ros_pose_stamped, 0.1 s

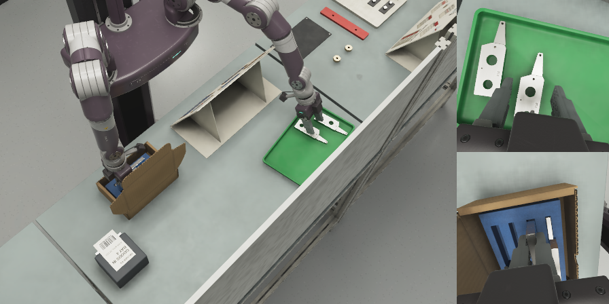R 305 -328 83, 1 0 -100, -100 -2 -1, 12. L 606 317 65, 44 9 -90, 18 -98 -1, 56. Base. Camera 1023 -636 1578, -32 37 -87, 71 70 4
right_pose: {position: {x: 0.3053, y: -0.3284, z: 0.0828}, orientation: {x: -0.713, y: 0.701, z: -0.004, w: 0.001}}
right_gripper: {position: 0.0116}
left_pose: {position: {x: 0.6058, y: 0.3166, z: 0.0651}, orientation: {x: -0.970, y: -0.088, z: -0.227, w: 0.025}}
left_gripper: {position: 0.0563}
base: {forward: 0.0000, left: 0.0000, turn_left: 0.000}

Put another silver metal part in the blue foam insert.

right_pose: {position: {x: 0.3048, y: -0.3280, z: 0.0825}, orientation: {x: -0.713, y: 0.701, z: -0.004, w: 0.001}}
right_gripper: {position: 0.0000}
left_pose: {position: {x: 0.6051, y: 0.3163, z: 0.0640}, orientation: {x: -0.969, y: -0.089, z: -0.228, w: 0.025}}
base: {forward: 0.0002, left: -0.0001, turn_left: 0.000}
